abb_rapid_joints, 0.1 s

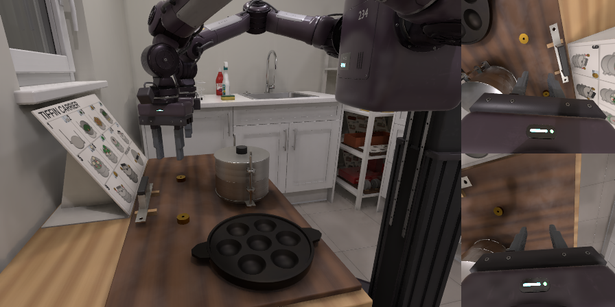R joints 111 27 -127 78 -67 23 -45, 576 -208 916, 0 0 -100, 9 -100 0, 46. L joints 107 10 -119 69 -72 25 46, 576 73 929, -1 0 -100, 97 -23 -1, 40. Torso joints 705. Base. Camera 428 645 1115, 1 -95 -31, -100 0 -2
T_ROB_R: MoveAbsJ [110.9,27.0,-127.3,78.2,-66.6,23.5,-45.3], vmax, fine, tool0;
T_ROB_R: g_MoveTo 46.4;
T_ROB_L: MoveAbsJ [106.9,10.2,-118.7,69.4,-71.6,24.7,45.9], vmax, fine, tool0;
T_ROB_L: g_MoveTo 39.8;
Set_torso [704.7];
Set_base [0.0,0.0,0.0];

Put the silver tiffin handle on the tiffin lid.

T_ROB_L: MoveAbsJ [102.3,5.2,-120.5,52.7,-73.5,27.2,52.0], vmax, fine, tool0;
Set_base [-0.1,0.1,0.0];
